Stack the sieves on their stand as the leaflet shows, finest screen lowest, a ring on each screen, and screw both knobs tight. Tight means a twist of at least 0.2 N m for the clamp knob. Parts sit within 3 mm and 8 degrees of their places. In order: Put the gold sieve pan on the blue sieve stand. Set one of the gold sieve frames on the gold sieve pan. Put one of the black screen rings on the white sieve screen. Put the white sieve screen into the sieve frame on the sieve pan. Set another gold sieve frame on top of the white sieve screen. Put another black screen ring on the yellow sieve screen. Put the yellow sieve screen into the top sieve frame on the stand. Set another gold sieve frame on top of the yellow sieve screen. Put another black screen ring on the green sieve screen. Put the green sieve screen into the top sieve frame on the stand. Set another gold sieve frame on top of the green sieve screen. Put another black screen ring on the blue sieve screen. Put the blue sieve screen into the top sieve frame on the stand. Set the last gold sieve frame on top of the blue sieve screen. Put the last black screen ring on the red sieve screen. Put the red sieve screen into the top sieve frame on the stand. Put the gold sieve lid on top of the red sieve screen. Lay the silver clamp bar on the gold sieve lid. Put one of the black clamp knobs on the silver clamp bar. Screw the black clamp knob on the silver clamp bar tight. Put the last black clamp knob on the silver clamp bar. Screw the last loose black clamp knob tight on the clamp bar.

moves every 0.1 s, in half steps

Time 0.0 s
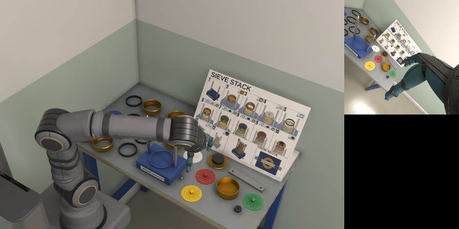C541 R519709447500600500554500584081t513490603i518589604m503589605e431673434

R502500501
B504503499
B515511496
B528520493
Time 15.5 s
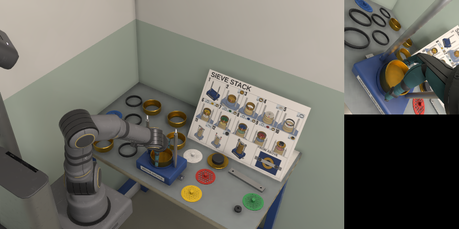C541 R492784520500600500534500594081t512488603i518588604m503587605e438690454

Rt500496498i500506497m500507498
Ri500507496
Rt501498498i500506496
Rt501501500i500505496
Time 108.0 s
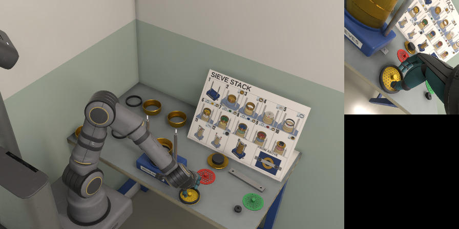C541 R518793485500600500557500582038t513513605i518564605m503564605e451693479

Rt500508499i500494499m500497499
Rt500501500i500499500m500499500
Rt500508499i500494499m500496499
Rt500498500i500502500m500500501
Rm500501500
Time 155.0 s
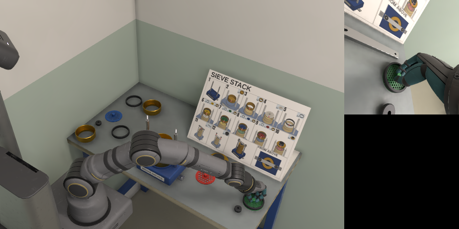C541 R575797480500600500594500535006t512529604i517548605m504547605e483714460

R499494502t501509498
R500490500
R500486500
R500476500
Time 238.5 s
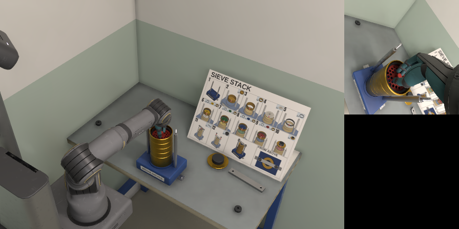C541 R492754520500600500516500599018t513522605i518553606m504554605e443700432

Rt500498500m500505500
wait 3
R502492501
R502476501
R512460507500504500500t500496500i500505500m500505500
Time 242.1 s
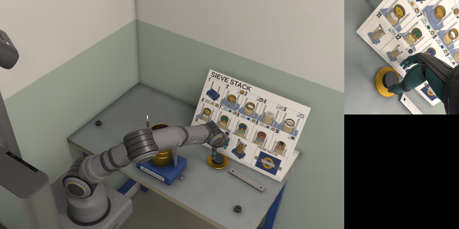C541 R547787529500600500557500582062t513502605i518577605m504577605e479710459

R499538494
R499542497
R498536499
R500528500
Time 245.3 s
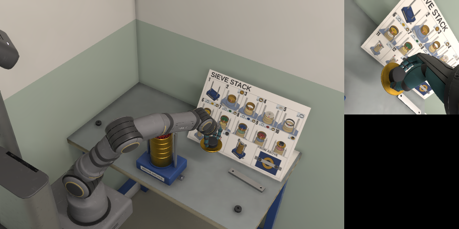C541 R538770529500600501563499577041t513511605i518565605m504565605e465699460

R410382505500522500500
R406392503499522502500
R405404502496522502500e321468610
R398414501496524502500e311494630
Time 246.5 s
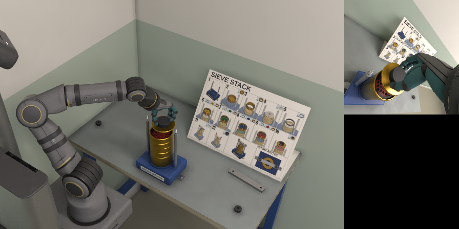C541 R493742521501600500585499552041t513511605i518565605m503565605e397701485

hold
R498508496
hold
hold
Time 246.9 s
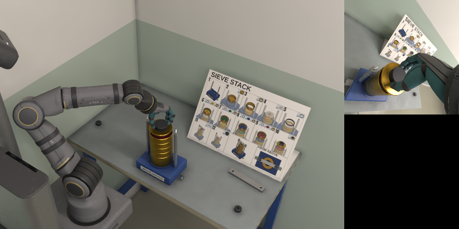C541 R492744520500600500586500551041t513511605i518565605m503565605e395702485

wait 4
R503500499
hold
hold
R503500499
R504504500
R503506502
R503510502
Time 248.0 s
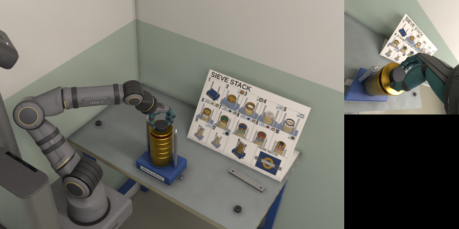C541 R492745520500600500586500551041t513511605i518565605m503565605e395702485

R503512502t502517497i498489498e500502504
R503514499e500502504
R503516499e500502504
R502516501
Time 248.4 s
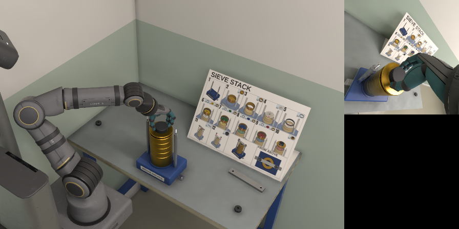C541 R492747520500600500586500551041t514511604i517565605m503565605e395702485

R502512501
hold
hold
hold
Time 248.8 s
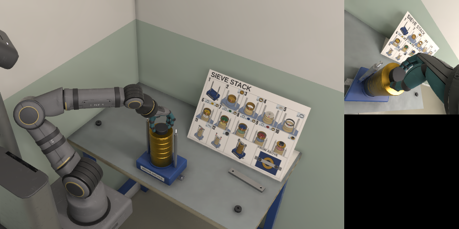C541 R492748520500600500586500551041t514511604i517565605m503565605e395702485

Rt500515498i500490499
Rt500507499i500495499m500497499
R502500501t500499500i500501500m500501500
Rt500499500
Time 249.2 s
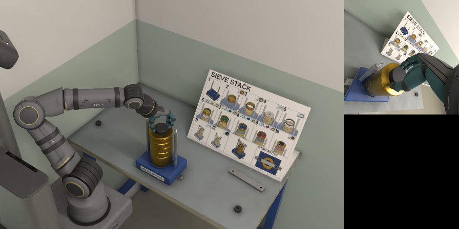C541 R492748520500600500586500551043t514510604i517565605m503566605e395702485

Rt500499500i500502500m500502500
Rt500499500i500502500m500502500
Rt500497500i500504500m500504500
Rt500493500i500507500m500508500
Rt499495500
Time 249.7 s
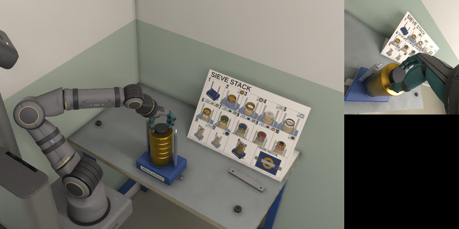C541 R492748520500600500586500551051t514506605i517570605m503570605e395702485

Rt499497500i500504500m500504500
Rt499500500
R503488499
R503470499t500501500i500498500m500499500
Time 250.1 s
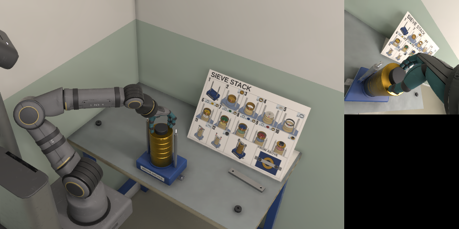C541 R492748520500600500586500551058t513504605i517574605m503574605e395702485

R516454489500498500500t500505500i500495500m500495500
R534448476500494500500i500494500
R563464455500488500500t500505500i500495500m500495500
R591490436500484500500t500504500m500496500e589450475
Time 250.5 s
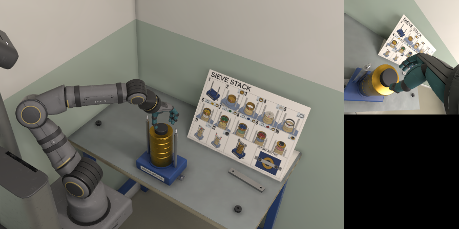C541 R496741518500600500585500553048t513508605i517568605m503570606e399700484

R614518430500482500500t500501500m500499500e613444466
R626540432500482500500t500506500i500496500m500498500e632446457
R633554448500484500500t500502500i500499500
R635564464500484500500t500505500i500497500m500497500
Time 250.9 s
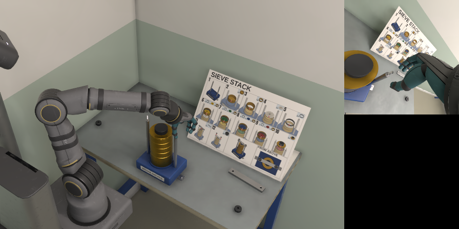C541 R513745508499600500580501561041t513512605i517565605m503567606e418691478

R639570478501486498500t500499500i501501500m500499500
R639574485501486498500t500499500
R638574494501486498500
R638576498501486498500i500501500
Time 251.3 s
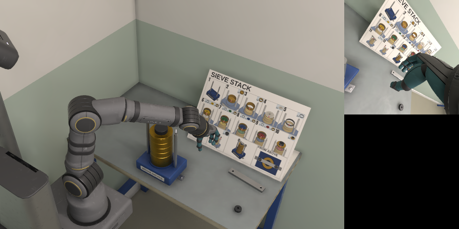C541 R534755504499600500575501567042t513512605i518566605m503566606e443690466

R637580500501486498500
R635586502501488498500
R631592501499488497500
R626598502499488497500
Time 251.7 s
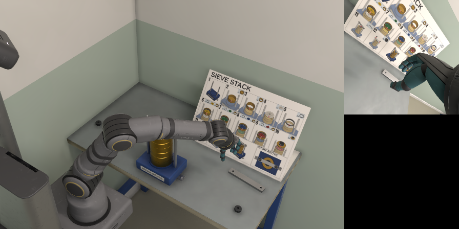C541 R554768504499600500569501572042t513512605i518566605m503566606e467700459

R609598502499490497500
R591594502499492497500
R564578502499494497500
R543560503
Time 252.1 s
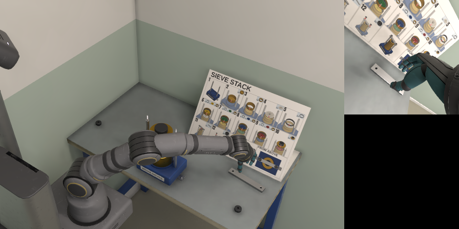C541 R569782504499600500566501575042t513512605i518566605m503566606e483714460

R524540503
R512524500
hold
R502504501
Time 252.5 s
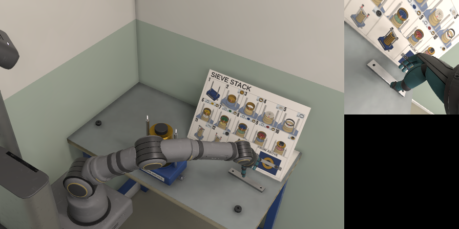C541 R572787504500600500565500576042t513512605i518566605m503566606e486719460

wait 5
R499500502
hold
hold
R499498502
hold
hold
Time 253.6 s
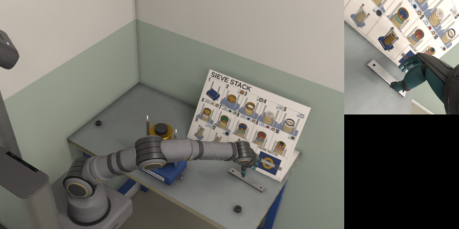C541 R572787504500600500565500576042t513512605i518566605m503566606e486719460

R497518501500498500500
R497536501
R497554501
R500558500
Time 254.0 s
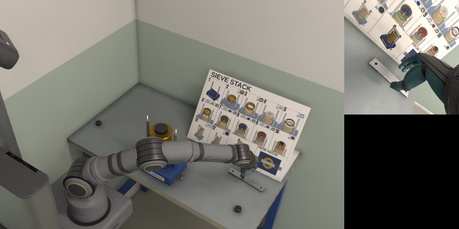C541 R572791504500600500565500576042t513512605i518566605m503566606e487720460

R500550500
R500538500
R500522500
hold
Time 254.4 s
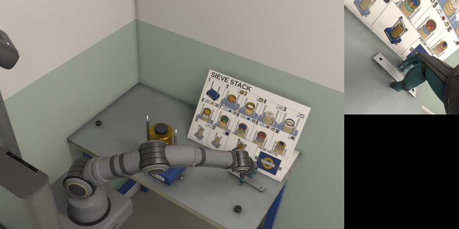C541 R572798504500600500565500576042t513512605i518566605m503566606e488723459

hold
Rt500503500i500497500m500497500
Rt500509500i500492500m500491500
Rt500512500i500488500m500487500
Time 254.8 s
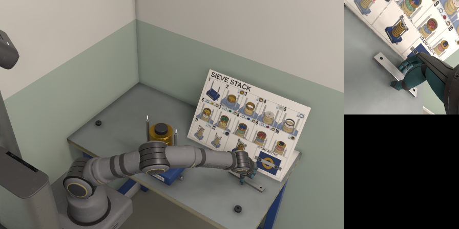C541 R572798504500600500565500576033t513516605i518562605m503562606e488723459

Rt500512500i500488500m500487500
Rt500501500i500499500m500499500
Rt500507498i500496499m500498499
Rt501514495i499493497m501496497
Rt501517495i499490497m501494498
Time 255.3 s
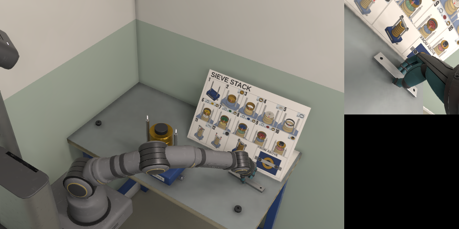C541 R572798504500600500565500576020t513523604i518556605m503556605e488723459

hold
Rt501516495i500489497m500493498
hold
R499500502
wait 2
R500498500
R500496500
R500492500
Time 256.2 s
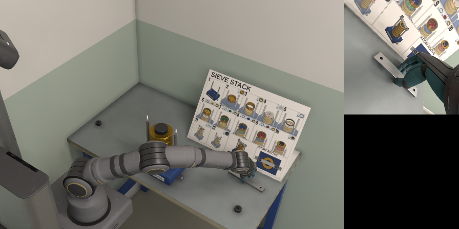C541 R572798504500600500565500576019t513523604i518555605m503555605e488723459

R500486500
R500476500
R499464502
R488444504
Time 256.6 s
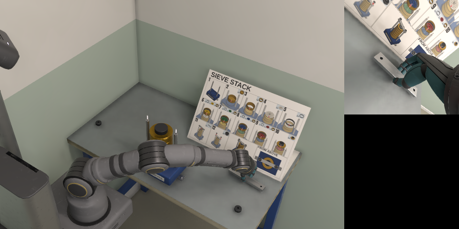C541 R572796504500600500564500576019t513523604i518555605m503555605e488722459

R473424509
R448406515500498500500
R426392520
R404388525502496501500
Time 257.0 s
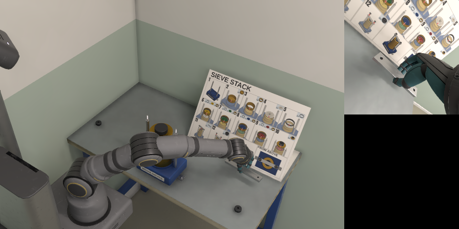C541 R568785506500600500564500577019t513523604i518555605m503555605e481713459

R392388530501494503500
R384392532
R381396532499494502500
R378400533
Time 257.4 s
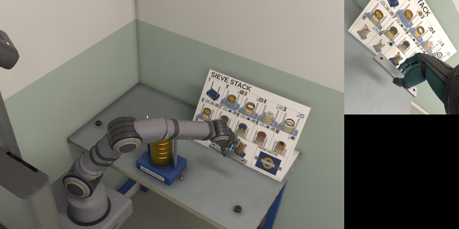C541 R550766510500600500562500578019t513523604i518555605m503555605e465699460

R376402534499494502500
R373406534499494502500
R373408534499494502500
R371410533499494502500
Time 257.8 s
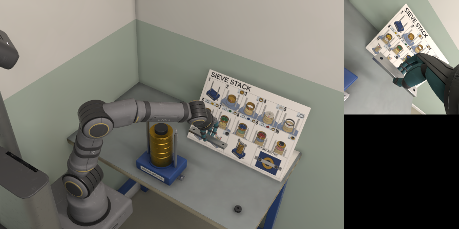C541 R531752515500600500560500580019t513523604i518555605m503555605e445690466

R370412532499494502500e350494579
R365418532501494503500
R364426529501494503500
R373444527502494501500t502516496
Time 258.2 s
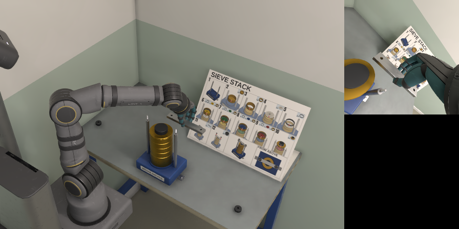C541 R511739519500600500558500581019t513523604i518555605m503555605e422690478

R386464521
R411486515502496501500
R438502509e442524514
R466510505e469516509
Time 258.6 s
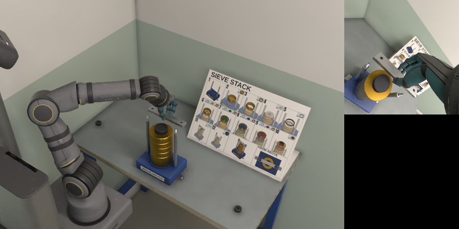C541 R496735522501600500556499583019t513523605i518555605m503555605e407695481

R485510502499498502500
hold
hold
hold
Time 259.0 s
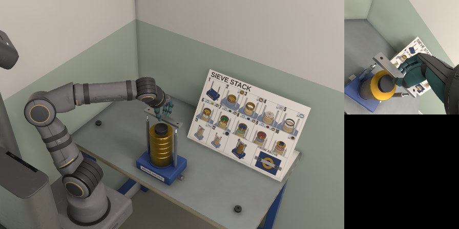C541 R493737522500600500556500583019t513523605i518555605m503555605e405696482

R502500501
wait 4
R503500499
hold
hold
R501500498
R499502494499500497500
R496504491498500496500
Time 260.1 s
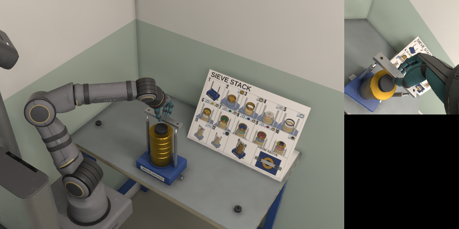C541 R493737522501600500556500583019t513523605i518555605m503555605e405696482

R495504490
R495506490496500495500
R496506491
R499506494
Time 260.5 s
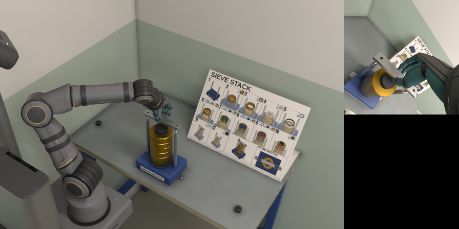C541 R492738520503600498556500583019t513523605i518555605m503555605e403697482

R501506498
R502504501498500499500
R500504500
R499502497
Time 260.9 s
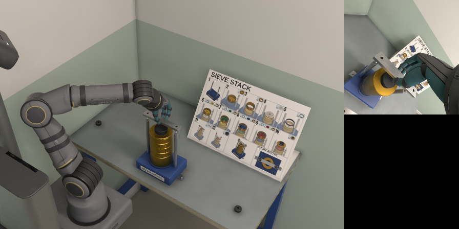C541 R492739520503600498556500583019t513523605i518555605m503555605e403697482

R499502497498500499500
R500502500
R502504501500500500500
R503504502502500501500
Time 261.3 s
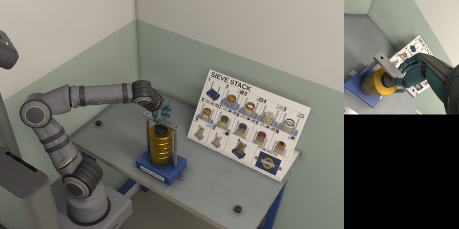C541 R492739520504600497556500583019t513523605i518555605m503555605e402697482

R503504502503498502500
hold
R503502499502500504500
R501502498502504504500
